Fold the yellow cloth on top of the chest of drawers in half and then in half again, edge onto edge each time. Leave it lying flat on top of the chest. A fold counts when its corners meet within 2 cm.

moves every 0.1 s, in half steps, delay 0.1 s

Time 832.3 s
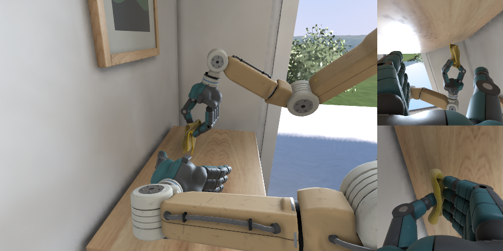C522 R508588453475596510589527464009t500482678i543517683m514517683r486517683l457517683e602554438 L501592385525530592410472534156t500596680i543407684m514407684r486407684l457407684e561550298

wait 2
Lt500495500i500505500m500505500r500505500l500505500
R503492493500500502500 L506492497500498502500t500489500i500511500m500511500r500511500l500511500
R502490487501498504500 L506490497502498502500t500488499i500511499m500511499r500511499l500511499
R501486482498496502500 L506490497504498501500t500490499i500510499m500510499r500510499l500510499
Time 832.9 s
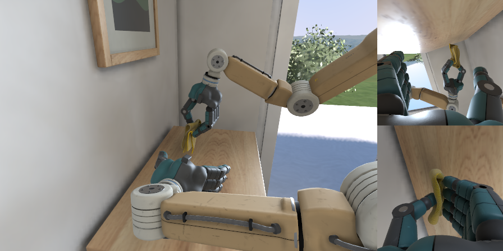C522 R508588453474596510589528464009t500482678i543517683m514517683r486517683l457517683e602554438 L501592385525530592410471534156t500594681i543410684m514410684r486410684l457410684e562550298

R498484478496496503500 L504488497t500490499i500510499m500510499r500510499l500510499
R496480474497496505500 L504490497502498500500t500489500i500511500m500511500r500511500l500511500
R497480472497496505500 L504488497504498499500t500489500i500512500m500512500r500512500l500512500
R499480472496496503500 L505490495504498501500t500489500i500512500m500512500r500512500l500512500
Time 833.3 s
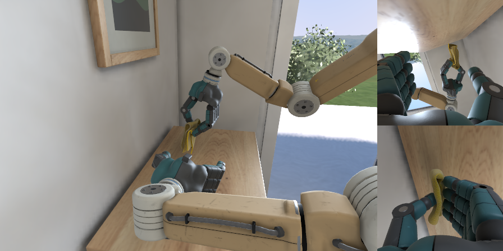C522 R507585449471596508589530466009t500482678i543517683m514517683r486517683l457517683e602555437 L500590386523529593410470531128t500579681i543426683m514426683r486426683l457426683e563551297

R501480471496496503500 L505488495502498502500t500489500i500512500m500512500r500512500l500512500
R499478472497496505500 L506488497502496500500t500489500i500512500m500512500r500512500l500512500
R499478474497494505500 L504488497504498499500t500489500i500512500m500512500r500512500l500512500
R501478473497494505500 L504488497504498501500t500489500i500512500m500512500r500512500l500512500
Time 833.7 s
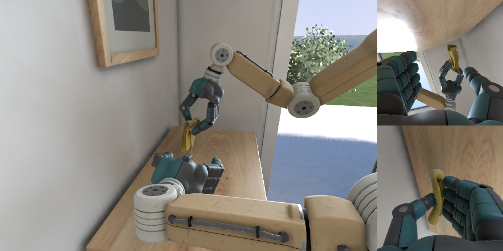C522 R506581443469595505589531468009t500482678i543517683m514517683r486517683l457517683e601555436 L500589385521527594409469529102t500568681i543440684m514440684r486440684l457440684e564553296

R501478471497494505500 L504488497504498501500t500489500i500512500m500512500r500512500l500512500
R501480471496496503500 L506490497504498499500t500489500i500510500m500510500r500510500l500510500
R501480471496496503500 L504488497504498499500t500488500i500505500m500505500r500505500l500505500
R501478471497494505500 L503488495t500499500i500501500m500501500r500501500l500501500
